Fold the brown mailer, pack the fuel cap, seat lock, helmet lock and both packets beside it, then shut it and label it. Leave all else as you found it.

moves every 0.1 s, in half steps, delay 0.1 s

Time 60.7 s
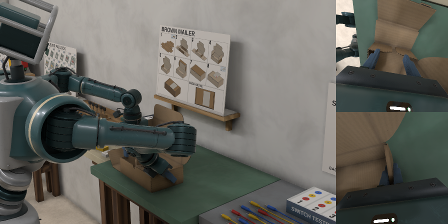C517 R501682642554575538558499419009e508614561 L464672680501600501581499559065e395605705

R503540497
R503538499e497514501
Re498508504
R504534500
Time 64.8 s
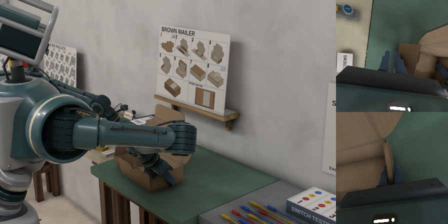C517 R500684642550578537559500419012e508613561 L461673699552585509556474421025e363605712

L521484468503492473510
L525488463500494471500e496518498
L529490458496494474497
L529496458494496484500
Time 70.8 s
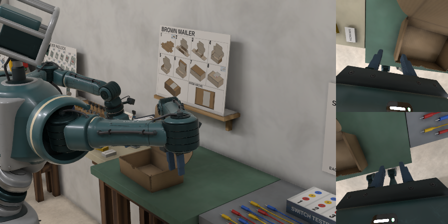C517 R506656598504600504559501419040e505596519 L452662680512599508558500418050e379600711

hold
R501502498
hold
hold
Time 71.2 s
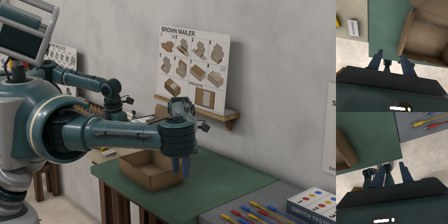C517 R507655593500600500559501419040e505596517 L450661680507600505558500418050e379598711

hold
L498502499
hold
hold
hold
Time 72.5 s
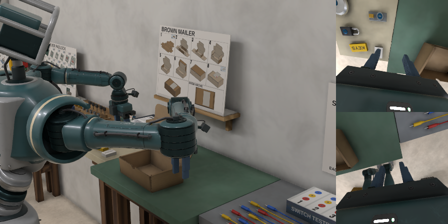C517 R507655593500600500559500419040e505596517 L450663718505600503558500418061e372600712

L472504599509500491500e463500504
L472504599509500489507e466504503
L470504598509500489500e471506502
L469504600509500491506e474508499
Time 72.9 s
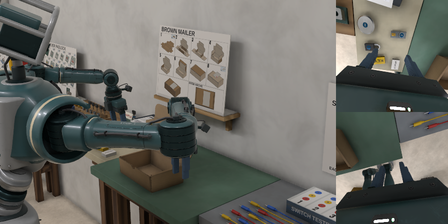C517 R507655593500600500559500419040e505596517 L443664740513599509557500418074e365601713

L470504603507500488500e486506502
L474504598507500490500
L484500561507500494500
L496498520
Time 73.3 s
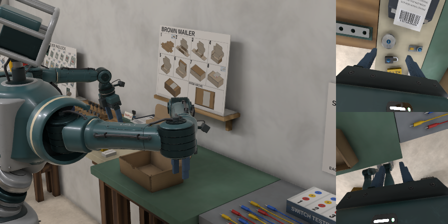C517 R507655593500600500559500419040e505596517 L438664759519597513557500418080e363602713

hold
hold
L507526505
L510550511
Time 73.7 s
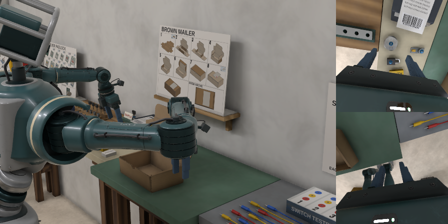C517 R507655593500600500559500419040e505596517 L438666760520597514557501418080e364603713

L511560514
L509558515
L510556513
L508550512
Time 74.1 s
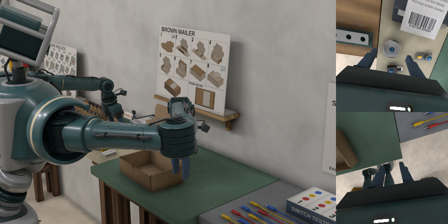C517 R507655593500600500559500419040e505596517 L441679763519597514557500418080e371610712

L507540510
L507528505
L504514502
hold
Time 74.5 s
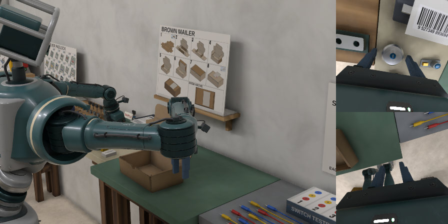C517 R507655593500600500559500419040e505596517 L442685764519597514557500418080e374613710

hold
L500500500500500500494
hold
L500500500498500499494
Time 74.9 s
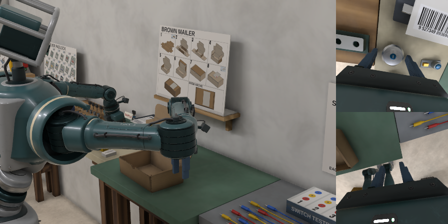C517 R507655593500600500559500419040e505596517 L442685764520597514557500418075e374613710

L500500500500500500494
L500500500500500500494
L500500500500500500494
L500500500500500500494
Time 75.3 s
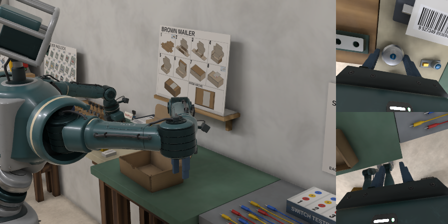C517 R507655593500600500559500419040e505596517 L442685764520597514557500418062e374613710

L500500500500500500494
L500500500500500500494
L500500500500500500494
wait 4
L492466494
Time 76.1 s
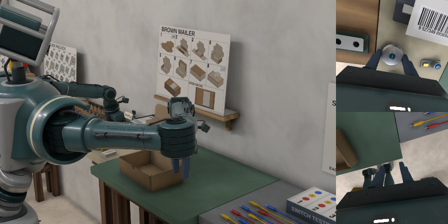C517 R507655593500600500559500419040e505596517 L442685764520597514557500418057e374613710

L483430488e457458509
L481412487e453450508
L487416479
L499436453
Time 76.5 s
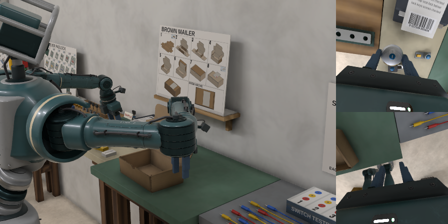C517 R507655593500600500559500419040e505595518 L439671762520597514557500418057e367606712

L513454425
L524474406
L529488399
L530498397e502492501
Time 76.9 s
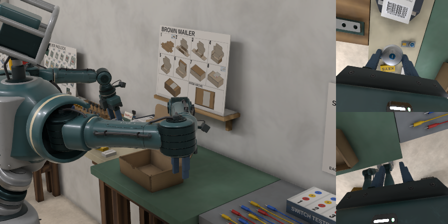C517 R507655593500600500559500419040e505595517 L442663745520597514557501418057e360602713

L530500397e513490501
L533498396
L536498398
L540500400
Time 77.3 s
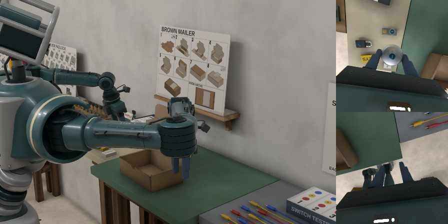C517 R507655593500600500559500419040e505596517 L450663719520597514557500418057e364600713

L540500404
L546498406e560496494
L549498410e566494490
L556498413e575496483
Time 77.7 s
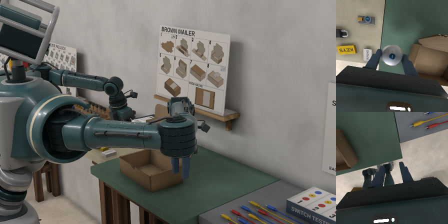C517 R507655593500600500559500419040e505596518 L460662699520597514557500418057e377600711

L560500413e582500477
L565500413e587500471
L567498414
L566498415
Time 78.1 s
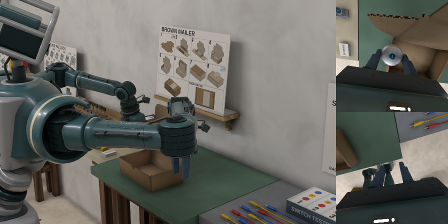C517 R507655593500600500559500419040e505596518 L473663680519597514557500418057e396600704

L563500416
L561500417
L558500418e571502444
L552512427e562504444
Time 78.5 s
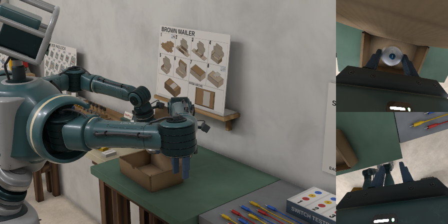C517 R507655593500600500559500419040e505595518 L487663661519597514557500418057e413602693

L542530440e548516451
L523550467e526526470
L507560488
L500564500
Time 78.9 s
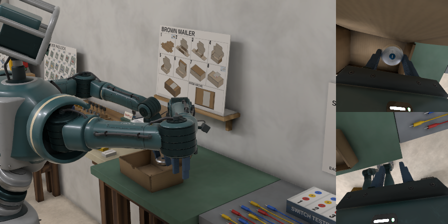C517 R507655593500600500559500419040e505596517 L493673653519597514557500418057e420607685

L498562499
L500550500
L501534503500500500514
L499516502500500500510
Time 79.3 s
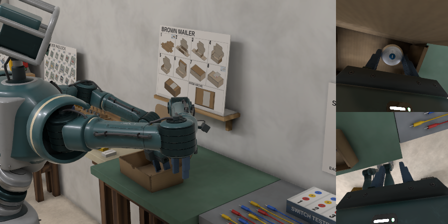C517 R507655593500600500559500419040e505596517 L493684653520597514557500418061e420613684

hold
hold
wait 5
L502500501
hold
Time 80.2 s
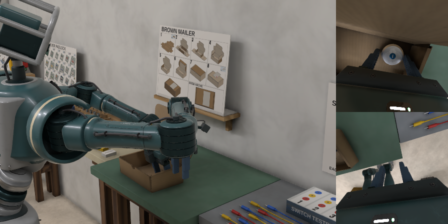C517 R507655593500600500559500419040e505596517 L493684653520597514557500418067e420613684

hold
hold
L497458501e499472508
L495416502e495450515
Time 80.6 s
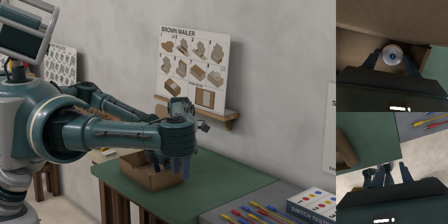C517 R507655593500600500559500419040e505596517 L493681653519597514557500418067e420611684

L492402508500502500500e492446518
L488414517499504502500
L471444542498512505500
L450474568496522509500
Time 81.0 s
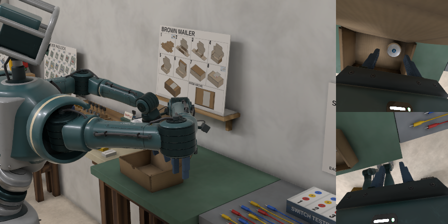C517 R507655593500600500559500419040e505596517 L490664656519597513555500416067e418603688

L439492583495526511500
R500500500 L439498584497526512500e431492553
L437502584497526512500e430494545
L434500585497526512500e429496541
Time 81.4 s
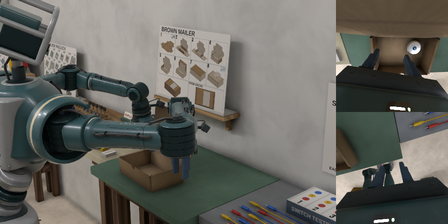C517 R507655593500600500559500419040e505596517 L477662674514599507538502407067e404601700

L434502585497526512500e434496534
L439504584497528512503
L445502585497532512500
L450502589498536510494
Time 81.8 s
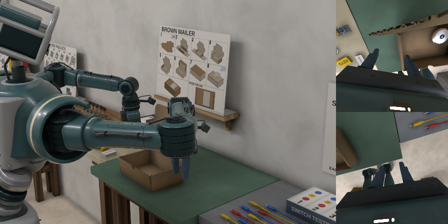C517 R507655593500600500559500419040e505596517 L462663695505600502514501401070e386601708

L461502594499544508500
L471504594499552506494
L484502591500556504494
L495502585501556503494e512498499
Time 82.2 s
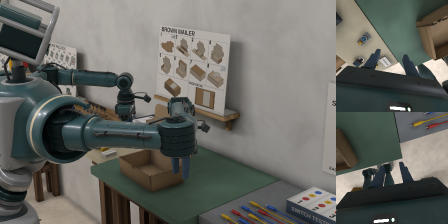C517 R507655593500600500559500419040e505596517 L456663715501600500477500403058e380602710

L506504581501556503495e525496493
L511504579502558501494
L509506578501558498495
L508508571501554498500
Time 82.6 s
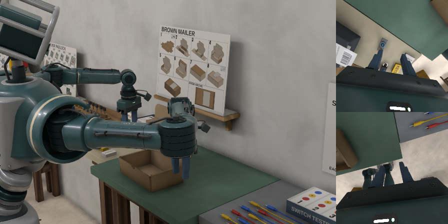C517 R507655593500600500559500419040e505596517 L457664733500600499439499421048e386602708

L507506544503534499500
L504502515
L502500501502502501500
hold
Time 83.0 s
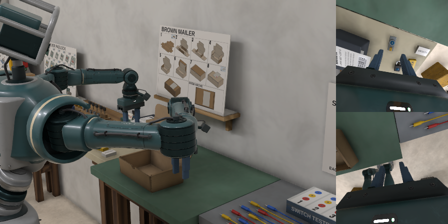C517 R507655593500600500559500419040e505596517 L458665739500600500427500431048e390603707

hold
L500524500
L501550498
L503562499
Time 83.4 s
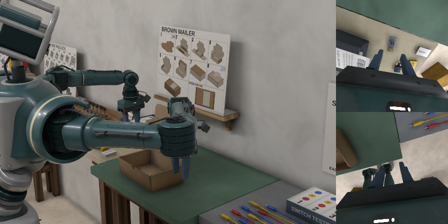C517 R507655593500600500559500419040e505596517 L458670738500600500427500431048e390606707

L504558502
L502556501
L502552501
L501542503
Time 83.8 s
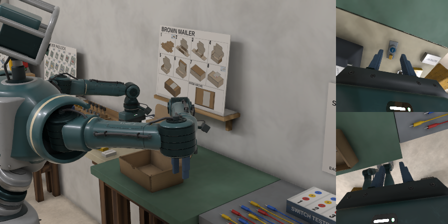C517 R507655593500600500559500419040e505596517 L458683739500600500427500431048e393612705

L501530503
L500516500e505500498
L500504500
hold
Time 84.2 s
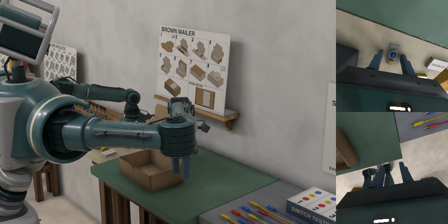C517 R507655593500600500559500419040e505596517 L458687739500600500427500431048e395613704

L500500500500500500492
hold
hold
L501500498500500500492
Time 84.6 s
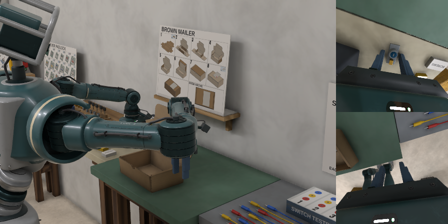C517 R507655593500600500559500419040e505596517 L458687739500600500427500431040e395613704

hold
L500500500500500500492
hold
L500500500500500500492
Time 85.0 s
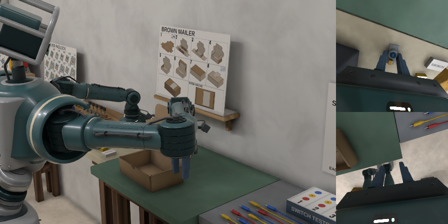C517 R507655593500600500559500419040e505596517 L458687739500600500427500431026e395613704

L500500500
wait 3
L500462500
L500422500
L500404496498496499500
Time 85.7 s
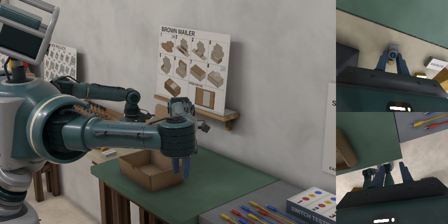C517 R507655593500600500559500419040e505596517 L459681739500600500427500431026e393609705

L496412485498490499500
L494434460500472500500
L491458437500454500500e462470516
L490480423500446500500
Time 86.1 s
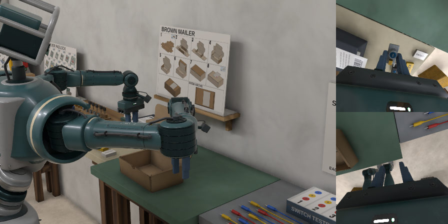C517 R507655593500600500559500419040e505596517 L458665733500600500439500421026e385602709

L490494419497442501500
L494500419497442501500
L501498419500440500500
L509498414500440500500
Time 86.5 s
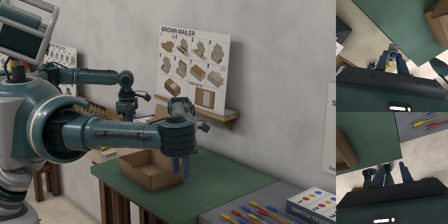C517 R507655593500600500559500419040e505596517 L456663715500600500478500403026e381601710

L520498410497442501500
L534500408497442501500e542494488
L548500405498444499500e557494479
L559498410500446500500e569498472
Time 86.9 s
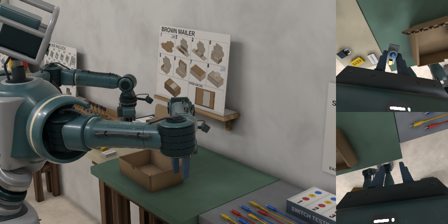C517 R507655593500600500559500419040e505596517 L461663696500600500522500402026e389600707

L563500416500450500500e573502464
L558514429500458500500e564508465
L546534446498468499500e551520468
L526554470499482497500e529530480
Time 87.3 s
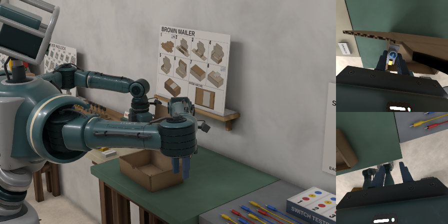C517 R507655593500600500559500419040e505595517 L474665678500600500553500415026e404602700

Re500506500 L507566490501494498500e510532491
L499572502e504532495
L503568503
L503550503
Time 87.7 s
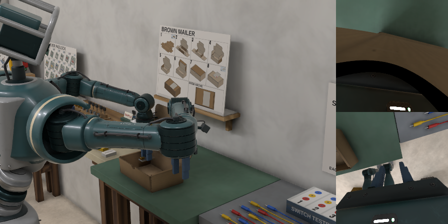C517 R507655593500600500559500419040e505596517 L476679676500600500558500418026e406610697

L499534502500500500515
L500516500500500500510
hold
hold
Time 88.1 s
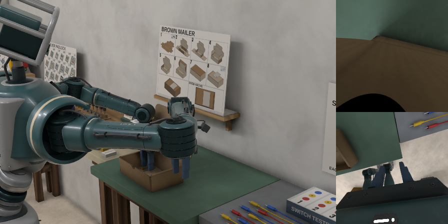C517 R507655593500600500559500419040e505596517 L476686677500600500558500418037e406612697

hold
hold
L502460501
L501420503
L500404504
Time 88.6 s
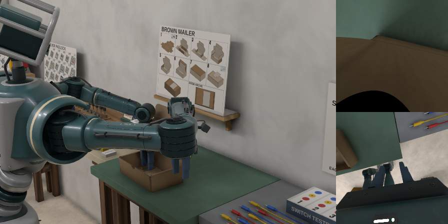C517 R507655593500600500559500419040e505596517 L477680677500600500558500418036e406608698

L494414508500504500500e489454510
L477438533500518500500e471460522
L455464557500532500500
L441486570499540502500
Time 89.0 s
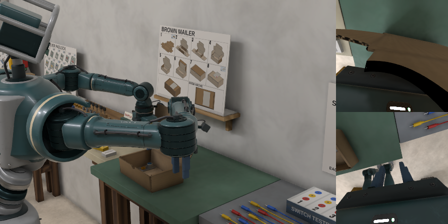C517 R507656593500600500559500419040e505596517 L473664682501600500550500413036e399601703

L437492573499542502500
L437500577500544500500
L440500581500544500503
L441502579500544500500e436496520
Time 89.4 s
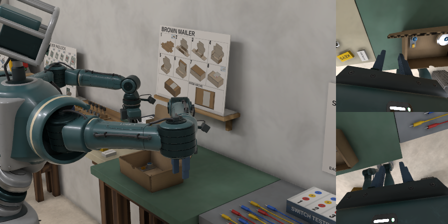C517 R507655593500600500559500419040e505596517 L460662698501600500519500402036e383601709

L443504580500546500504e443494514
L448504584502546501500
L449504585502546501504
L453502586500548500500
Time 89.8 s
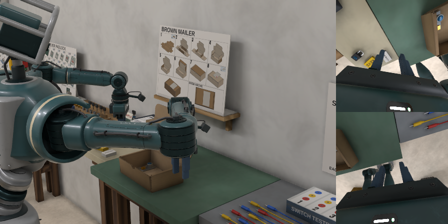C517 R507655593500600500559500419040e505596517 L449663714501600500490500401041e374600712

L453502586500548500503
L453504586502548501500
L452504588502548501504
Re500502500 L452506588502548501500e487498501
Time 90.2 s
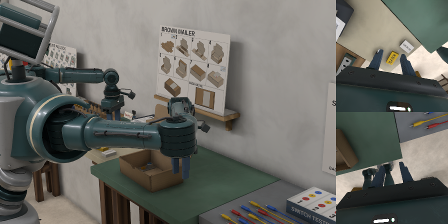C517 R507655593500600500559500419040e505596517 L437663735500600500451500413052e365602713

L455506581500544500500e493494501
L474502550500528500500e498498499
L493500516
hold
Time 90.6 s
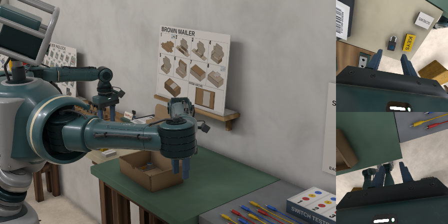C517 R507655593500600500559500419040e505596517 L430664749500600499430500428052e365601713

L500500500
L500504500
L498526499
L499550497500502500500
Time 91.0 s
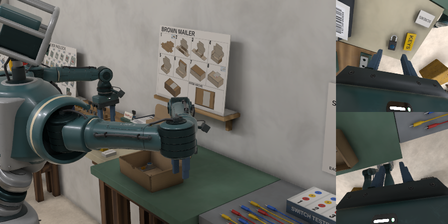C517 R507655593500600500559500419040e505596517 L430665749500600499430500428052e365602713

L498560499
L498558499
L498556499503500499500
L501552498503502499500
